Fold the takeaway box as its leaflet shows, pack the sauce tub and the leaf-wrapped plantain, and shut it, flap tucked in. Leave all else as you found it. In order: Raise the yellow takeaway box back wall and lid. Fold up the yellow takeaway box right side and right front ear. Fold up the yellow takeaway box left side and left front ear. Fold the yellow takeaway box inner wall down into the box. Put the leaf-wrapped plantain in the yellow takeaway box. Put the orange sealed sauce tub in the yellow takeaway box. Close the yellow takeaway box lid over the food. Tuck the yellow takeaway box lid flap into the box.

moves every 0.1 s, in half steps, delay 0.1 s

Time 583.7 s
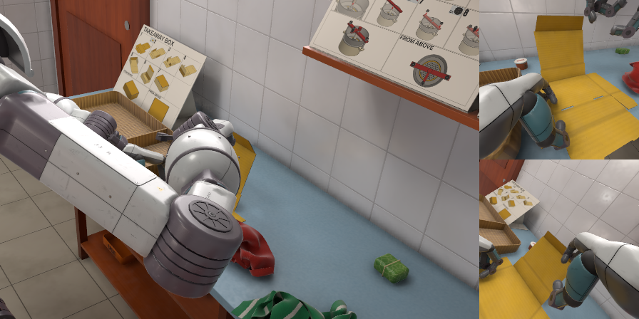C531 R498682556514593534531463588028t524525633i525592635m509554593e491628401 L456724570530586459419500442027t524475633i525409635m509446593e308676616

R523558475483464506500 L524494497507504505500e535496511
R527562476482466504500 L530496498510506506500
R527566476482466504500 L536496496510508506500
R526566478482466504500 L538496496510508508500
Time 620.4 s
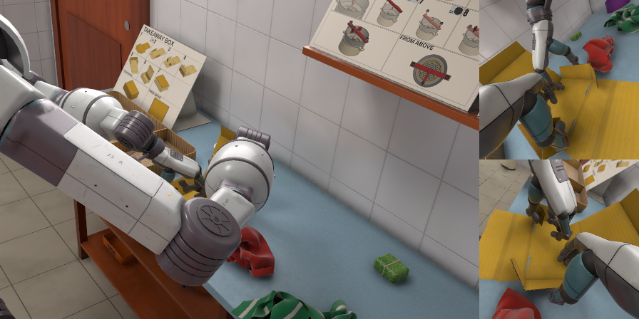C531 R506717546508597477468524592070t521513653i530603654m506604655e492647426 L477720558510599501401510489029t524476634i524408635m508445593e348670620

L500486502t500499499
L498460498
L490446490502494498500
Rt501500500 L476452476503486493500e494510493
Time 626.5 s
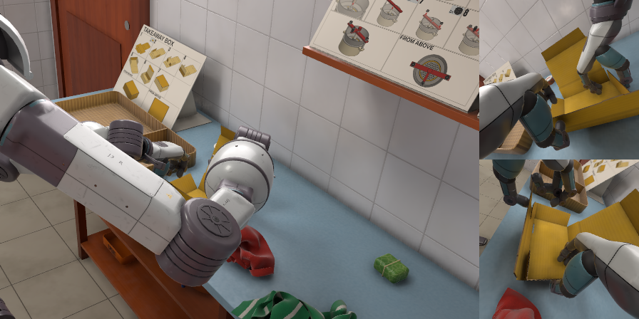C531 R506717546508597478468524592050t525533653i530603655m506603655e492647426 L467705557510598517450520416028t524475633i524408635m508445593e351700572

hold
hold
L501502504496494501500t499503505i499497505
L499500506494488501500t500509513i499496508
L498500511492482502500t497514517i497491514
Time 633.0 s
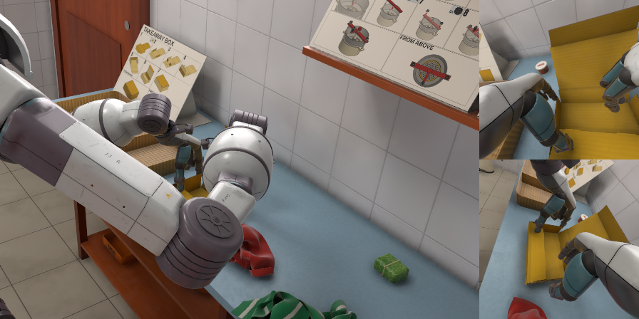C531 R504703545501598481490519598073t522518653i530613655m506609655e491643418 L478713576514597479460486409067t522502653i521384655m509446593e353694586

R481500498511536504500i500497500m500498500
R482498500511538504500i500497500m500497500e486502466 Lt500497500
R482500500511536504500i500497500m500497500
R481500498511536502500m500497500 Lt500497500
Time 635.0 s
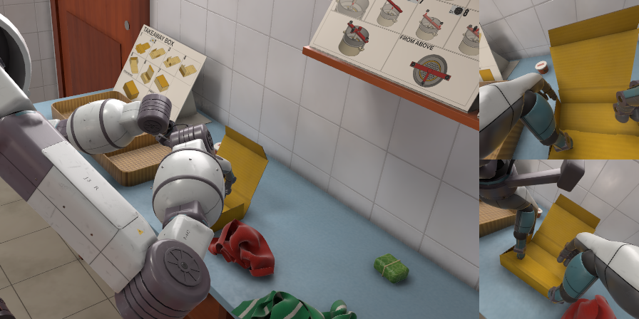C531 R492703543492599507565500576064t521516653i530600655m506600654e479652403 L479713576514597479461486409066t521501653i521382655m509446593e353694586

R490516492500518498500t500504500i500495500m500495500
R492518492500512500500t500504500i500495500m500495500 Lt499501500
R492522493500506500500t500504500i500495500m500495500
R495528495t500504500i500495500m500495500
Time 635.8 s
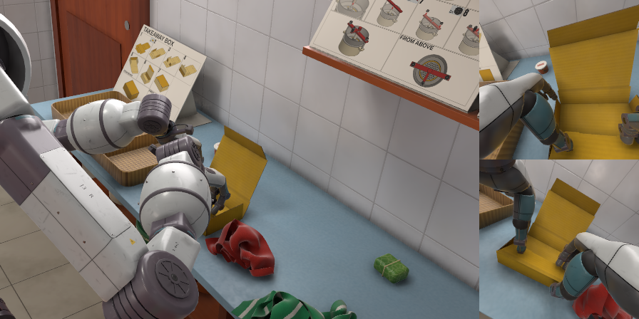C531 R489711540493599508574500567042t522525654i530587655m506587654e475657402 L478713576514597479461486409068t521503653i521382655m509446593e352694586

R492528493t500505500i500495500m500501500 L486454503
R493526495t500505500i500495500m500502500 L476444503t501499500
R495520497t500505500i500495500 L464442504502506500500
R495516495t500505499i500497500m500498500 L452448506503514497500e465488536
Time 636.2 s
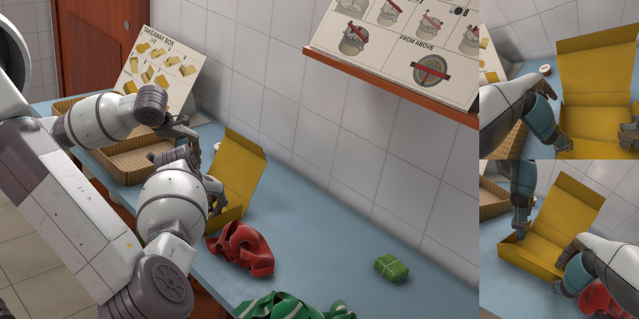C531 R488716539493599508574500567033t522531654i529581655m506586654e473658401 L476705577514597480460487409068t521502653i521382655m509446593e353693587

R495512497t500506498i500498499 L441458509507526496500
R495508497t500507499i500497499m500496500 L433464512509532494500
R498508498t500506499i500496499 L430478515507532494500
Ri500496499m500497499 L433486521503526495500
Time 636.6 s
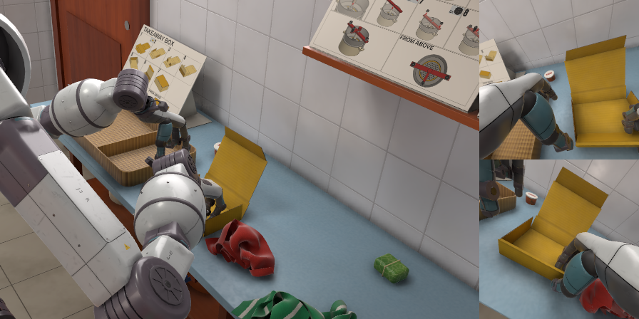C531 R487719539493599508574500567026t522535653i530578654m506584654e472659400 L464696578515597482447493416067t521502653i521382655m509446593e342691596

R500504500t500506499i500495499m500497499 L440494525501520496500
Rt500507498i500495499 L445496530502516498500e420478538
Rt500507498i500495499m500498500 L446498536502514498500e421474540
Rt501507498i500494499m500498500 L445496541502512498500e418470538
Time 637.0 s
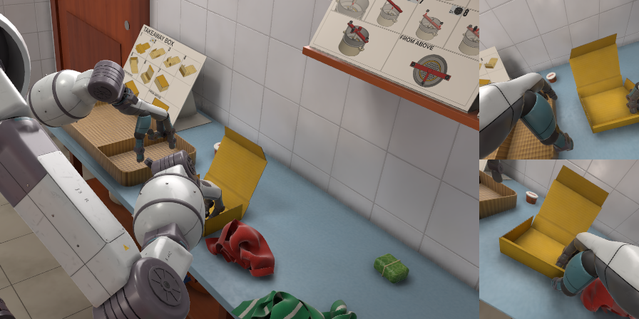C531 R487719538493599508574500567018t522539652i530576654m506580653e472659400 L451693584515597483433497426067t521502653i521382655m509446593e321686606

Rt501507498i500493498 L446500542500510498500
Rt501508498i500492498m500498499 L449496540499510496500
R500502500t501510498m500497500 L454500534500508498500
R500502500i500491497m500497499 L464500530502508498500
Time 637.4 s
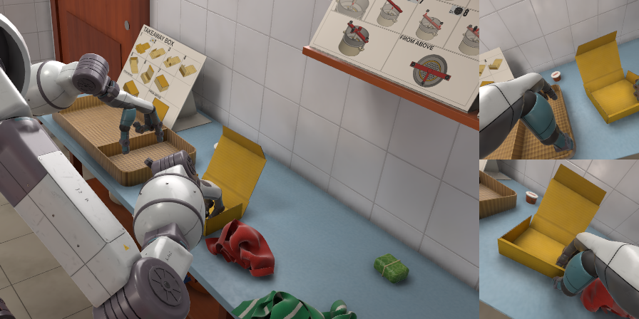C531 R487719538493599508574500567016t522540652i530575654m506578653e472659400 L441693591516597482429499430067t521502653i521382655m509446593e308681610

Rt501512497i500490497 L476500522
R500504500498500500500t502514497i499489497m500497499 L486502513
R502506502495500503500t502514496m500496499
R502508502493500508500t502515495i499488496
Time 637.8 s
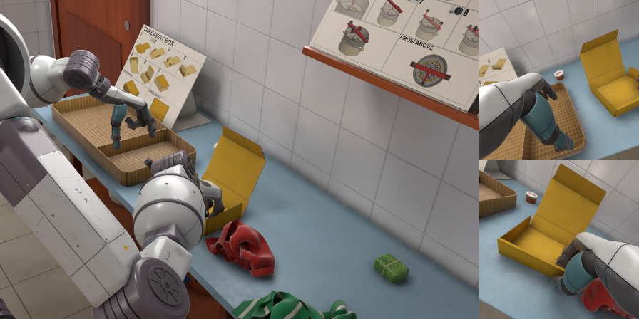C531 R487719538493599508574500567015t522541652i530574654m506577653e472659400 L435693596516597483426500433067t521502653i521382655m509446593e299677613

R505514503490500512500t502517495i500487496m500495499
R504516501488500513500t503518495
R502516502488500511500t503520494i500487496
R500518500490500508500t503522493
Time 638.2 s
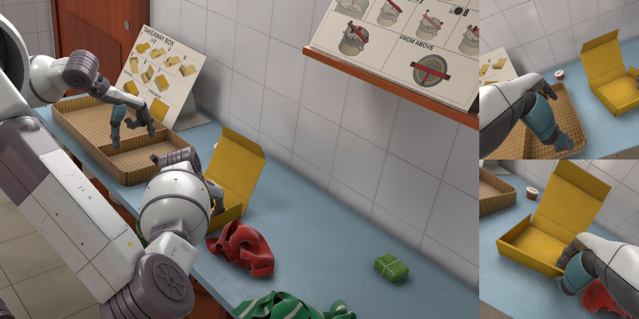C531 R487719539487599503574508567014t521539653i530572654m506575653e474659404 L435693596516597483426500433067t521502653i521382655m509446593e299677613

hold
R500518498497500505500t503524492i500487495m500496498
hold
Rt503526491i499487495 L502498502
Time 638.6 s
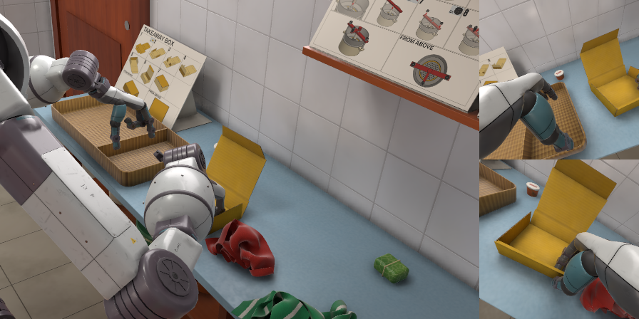C531 R487720539483599499574513567013t521539653i530571653m506574652e475659406 L435693596516597482426500433067t521502653i521382655m509446593e299677613

hold
R500516500498500500500t503527490i499487495m500496499
hold
Rt503527490i500486495 L502498502
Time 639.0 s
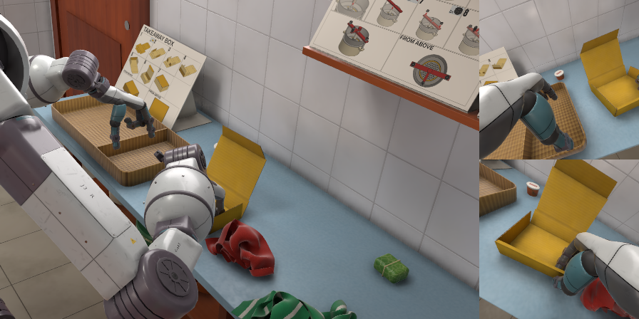C531 R487720539483599499574513567010t521541652i529570653m506573652e475659406 L435693596516597482426500433067t521502653i521382655m509446593e299677613

hold
hold
Rt503522492i500487495m500497500
hold
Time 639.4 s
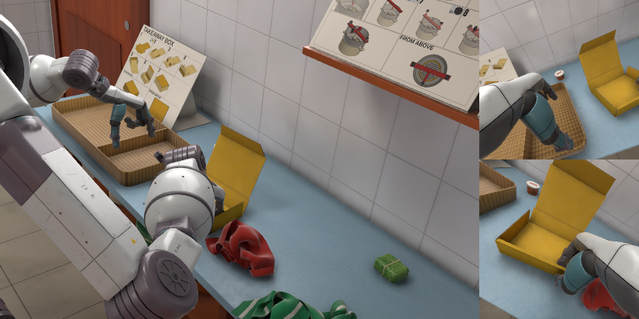C531 R487720539483599499574513566002t521546651i529567652m506570651e475659406 L435692596516597482426500433067t521502653i521382655m509446593e299677613

hold
R500510500500498500500t502512496i500494497m500499499 L502502502
R500508500502496500500t500500499i499500500m500500499
R502506500503492497500t500499500i500501500m500501500
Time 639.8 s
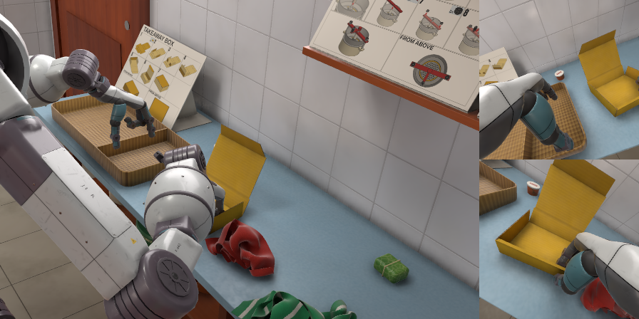C531 R487720539484599499573513567002t521546651i530567652m506570651e475659406 L435693596516597482426500433067t521502653i521382655m509446593e299677613

R502502500503492497500i500501500
R502498500503492495500t500501500m500502501
R502488500505494495500t500500499i500502500m500503500
R502460500507498492500t500496500i500506501m500506501
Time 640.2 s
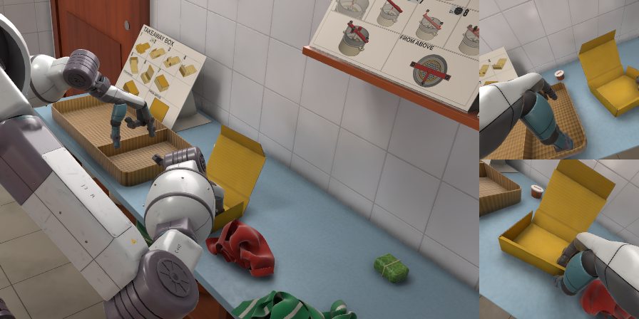C531 R487720539487599501569508572007t521543651i529569652m506571651e475658404 L435692596516597482426500433067t521502653i521382655m509446593e299677613

R502432502510500492500t500489501i500515502m500511502e511474483
R505418503508500492500t500485502i500519502m500515503e515468486
R514420499505500493500t500485501i500517501m500516502e518468490
R540428485498504490500t500487501i500513500m500514501e521464493
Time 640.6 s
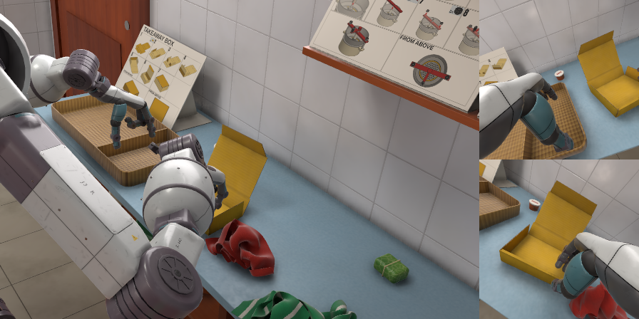C531 R489704539493600507570500572038t521529653i529588654m506587654e478652401 L435692596517597483426500433067t521502653i521382655m509446593e299677613

R565442470489508488500t500488501i500511501m500513501e523460491
R585452459484510485500t500488500i500511500m500512500
R593462457482510483500t500488500i500511500m500512500
R595476457480510484500t500488500i500511500m500511500
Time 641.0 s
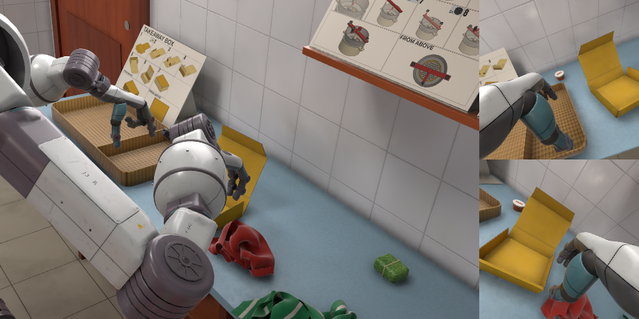C531 R502695533502600500573499568064t521516653i530600655m506601654e481646400 L435692597516597483426500433067t521502653i521382655m509446593e300677613

R598478462482510481500t500488500i500511500m500511500
R602486470482510481500t501489500i500511500m500511500
R606494477482512481500i500508500m500507500
R608500487482510483500e520500535
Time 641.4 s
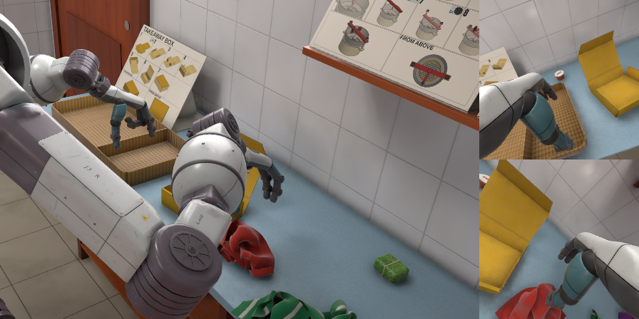C531 R526691525514598485579498562095t521501653i530615655m506616654e485641402 L435692596516597483426500433067t521502653i521382655m509446593e299677613

R607504493484510483500t500498500e521502540
R608506497484510485500e520504545
R608508499484508485500
R610510505486508485500
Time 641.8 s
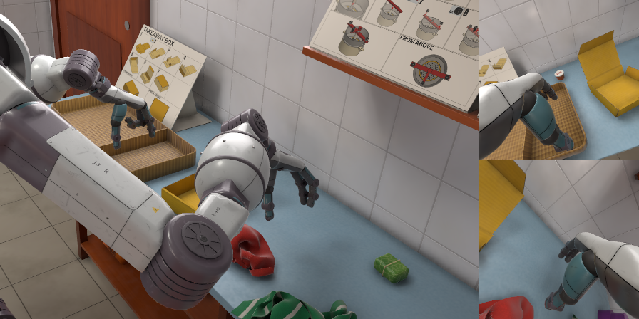C531 R549691523522594473582497557098t521499653i530617655m506617654e489642410 L435692596516597483426500433067t521502653i521382655m509446593e300677613

R608516507486508485500
R606518510486506485500
R607520514488506484500
R605524514489506486500e515506568 L500500500
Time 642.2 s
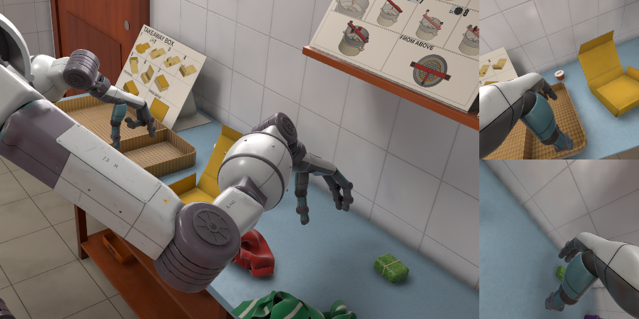C531 R568694524528589464585495553098t521499653i530617655m506617654e491644419 L435692596516597483426500433067t521502653i521382655m509446593e300677613

R600524517489506486500e515504570
R581520513492504490500
R552520511494502493500
R526508507499500494500
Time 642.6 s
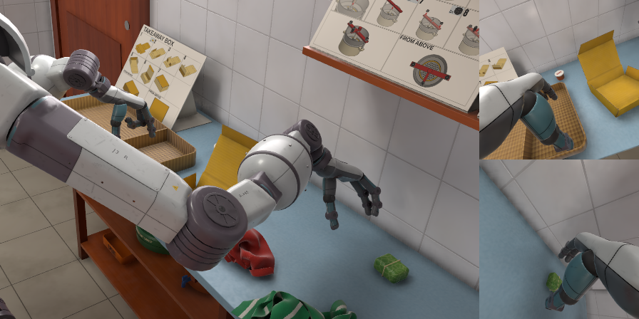C531 R587698526531584457587493550098t521499653i530617655m506617654e494645433 L435693596516597482426500433067t521502653i521382655m509446593e300677613

R509502504
hold
hold
hold
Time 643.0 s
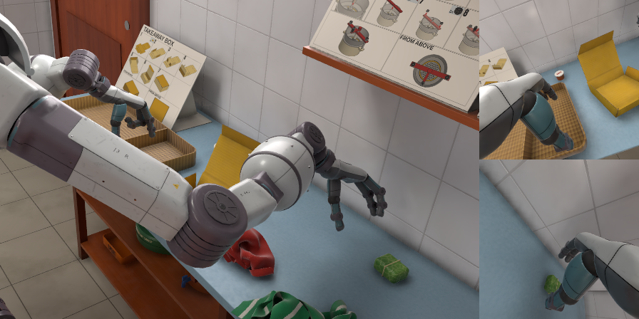C531 R589699527533584457586491550098t521499653i530617655m506617654e494645436 L435692596516597482426500433067t521502653i521382655m509446593e300677613

hold
hold
R498500502e489520506
Re476542513
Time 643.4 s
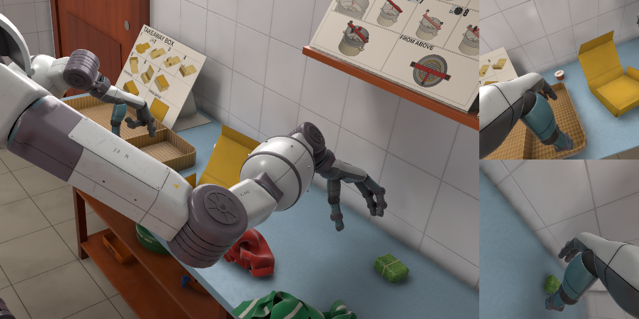C531 R589699527534584457586491550098t521499653i530617655m506617654e494646436 L435692596516597482426500433067t521502653i521382655m509446593e300677613

Re469556517
Re467558519
Re464558524
R498500502e463556528
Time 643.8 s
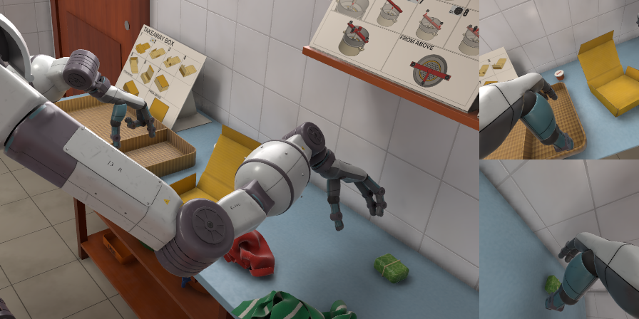C531 R589699527533584457586491550098t521499653i530617655m506617654e489655439 L435693596516597482426500433067t521502653i521382655m509446593e299677613

R498500502e462554533
Re461554537
Re458552542
Re458548544
